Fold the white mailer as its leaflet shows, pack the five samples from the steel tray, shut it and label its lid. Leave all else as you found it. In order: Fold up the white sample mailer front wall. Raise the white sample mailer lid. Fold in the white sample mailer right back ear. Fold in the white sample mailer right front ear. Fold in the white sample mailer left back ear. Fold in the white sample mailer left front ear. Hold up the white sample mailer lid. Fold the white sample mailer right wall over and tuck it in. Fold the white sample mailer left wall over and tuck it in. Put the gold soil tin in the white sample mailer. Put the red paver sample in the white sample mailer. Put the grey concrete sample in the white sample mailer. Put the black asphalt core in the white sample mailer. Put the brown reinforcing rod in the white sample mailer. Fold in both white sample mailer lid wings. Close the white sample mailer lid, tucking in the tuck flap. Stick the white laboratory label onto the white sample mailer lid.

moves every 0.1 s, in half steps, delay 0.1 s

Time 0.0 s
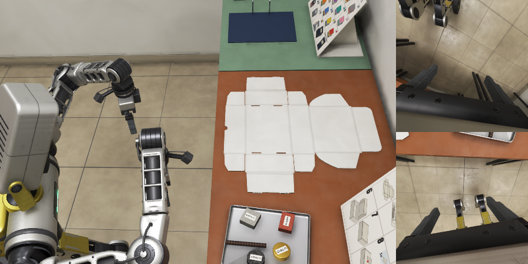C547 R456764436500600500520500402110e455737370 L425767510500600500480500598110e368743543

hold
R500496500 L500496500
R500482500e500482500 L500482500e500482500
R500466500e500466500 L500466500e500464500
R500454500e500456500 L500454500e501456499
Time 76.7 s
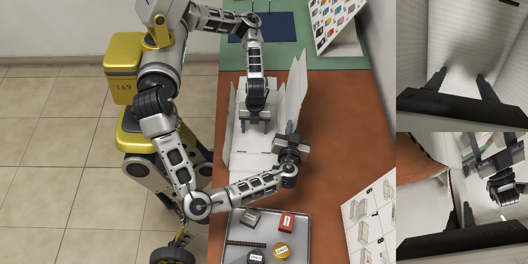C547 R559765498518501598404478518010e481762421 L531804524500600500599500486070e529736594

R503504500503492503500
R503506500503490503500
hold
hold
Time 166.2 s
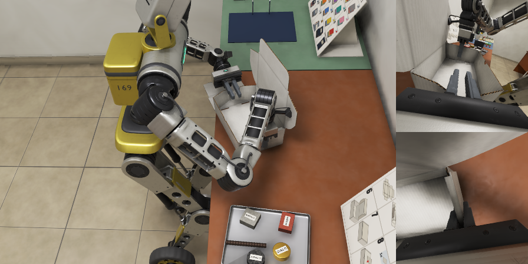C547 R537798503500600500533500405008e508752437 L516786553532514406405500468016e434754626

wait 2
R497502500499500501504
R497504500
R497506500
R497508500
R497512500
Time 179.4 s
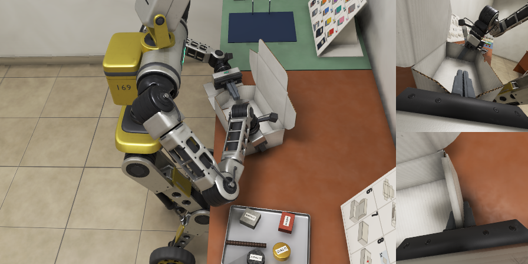C547 R536802503534593511532500405010e498755427 L517788553532514406405500468001e435755625

R499534501
R499534501
R499536501
R500538500
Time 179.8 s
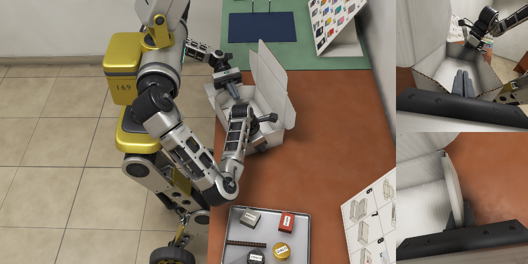C547 R536802503534593511532499405010e498755427 L516788553532514406405500468001e435755624

hold
hold
hold
hold
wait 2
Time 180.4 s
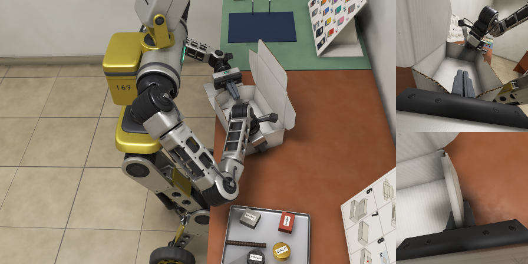C547 R536802503534594511532499405010e498755427 L516788553532514406405500468001e435755624

hold
R496528499501500499497 L501492501
R493520496501500499497e483510494 L501482501
R493514496501500499497 L501476501500498500500
R493510496 L499478504
L494484520
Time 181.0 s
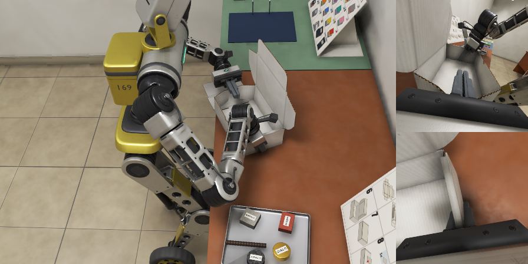C547 R536802503533594511532500405009e497756427 L516784553532514406405500467002e433753626

L488490537500500500510
L486496545
L486500545500500500527
L487506544
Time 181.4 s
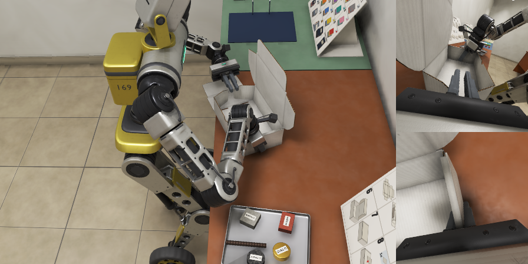C547 R536802503533594511532500405009e497756427 L514782562532514406406500467039e430749627

L487516541500500500506
L493532524
L499540504
L506530486
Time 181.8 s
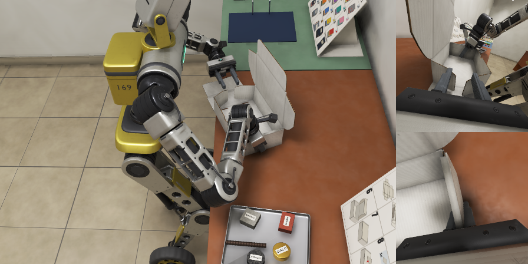C547 R536802503533594511532500405009e497756427 L512787568532514406406500467045e429750626

L510516476
L510506473
L510502470
L511502469
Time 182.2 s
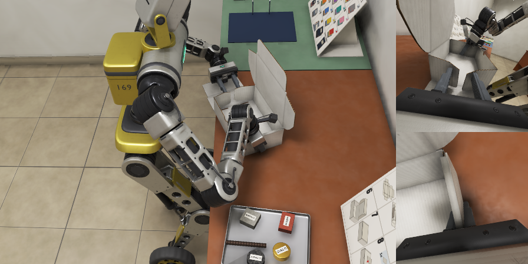C547 R536802503533594511532500405009e497755427 L514790563532514406406500467045e431753625

L510502470500500500509
L510502470
L511500472500500500514
L510500473
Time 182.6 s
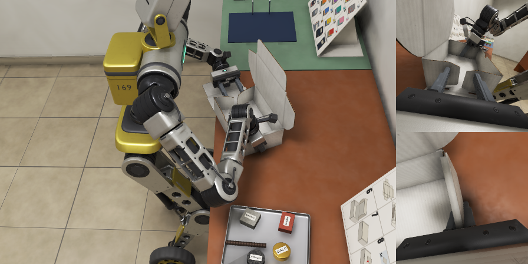C547 R535802502533594511532500405009e497755427 L516790557532514406405500467064e433756624

L510500473500500500516
L509500475
L507500479500500500517
L506500483
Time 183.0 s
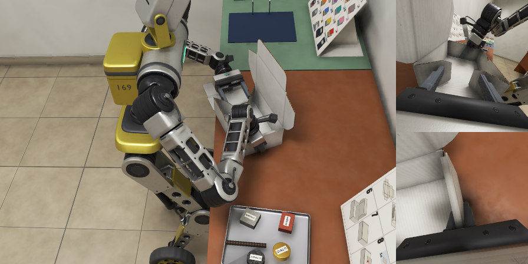C547 R535802502533594511532500405009e497755427 L518790551532514406405500467093e435758623

L506500486500500500511
L503500492
L499500504500500500495
L491498523
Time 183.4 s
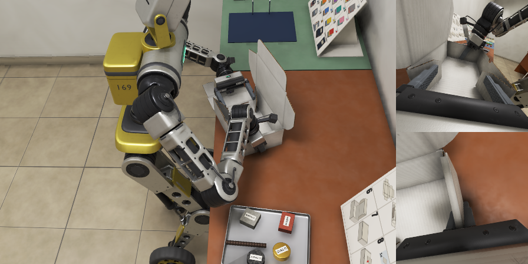C547 R535802502533594511532500405009e497755427 L519790549532514406406500467106e436758622

L486498540500500500493
L484498547
L484498547500500500493
L484496547
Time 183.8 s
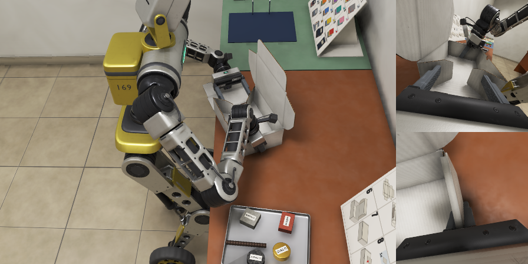C547 R535802502533594511532500405009e497755427 L516790558532514406406500467088e432754624

L484496544500500500493
L484494544
L486494542500500500493
L490496527
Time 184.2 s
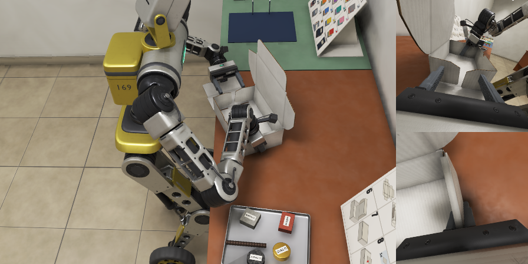C547 R535802502533594511532500405009e497755427 L512788568532514406406500467074e429750626

L497500508500500500496
hold
hold
R499502499 L500488506500502497493
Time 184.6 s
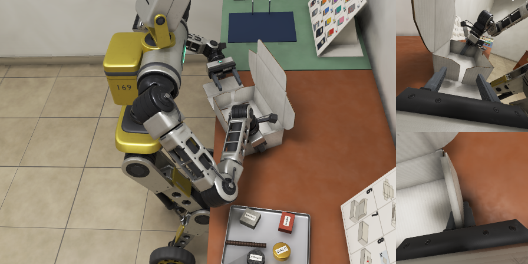C547 R535802502533594511532500405009e497755427 L511788570533514407406500467070e429749626

R497498497 L500478511503504494500
R500494497 L500476514504506493493
L501476516504506493500
L501478518504508490493e507486516
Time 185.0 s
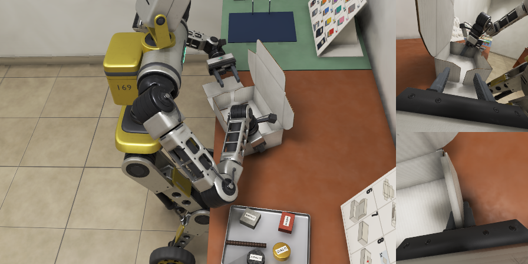C547 R535802502534594511532500405009e497755427 L511784572530515406405504470056e429747628

R501498499 L501480518504508487500e510488516
R501498496501502499500 L501486518506510486493e511492511
R501498493501506499500 L503488517507512484500
R500500492501506501500 L506490520509512483493
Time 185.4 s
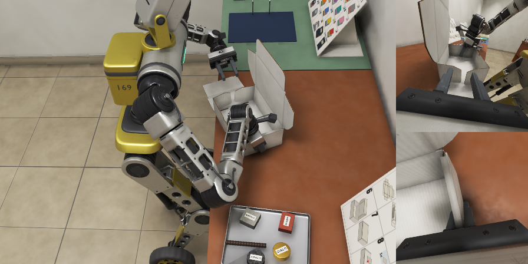C547 R535801501535593511531500405009e497755426 L512780576525516405404515477042e431745631

R500500489501506501500 L507494521510512482500
R501500487501508501500 L513496524510514479493
R501500484501510499500 L518496524510516479500
R501500484501510499500 L521496524511518477493
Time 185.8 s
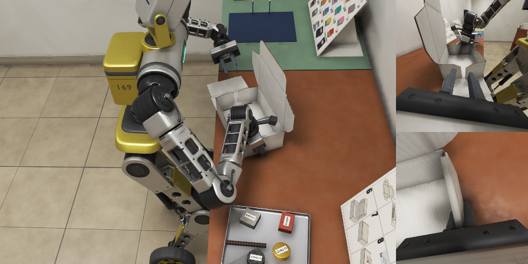C547 R536802499534593510526500403009e495755424 L514778581518520404405530489028e437745634

R501500484501510501500 L522496526511518475500
R501500484501512501500 L525496526511518475493
R502500482501512501500 L528496526513518473500
R502500482503512500500 L530496524513518473495
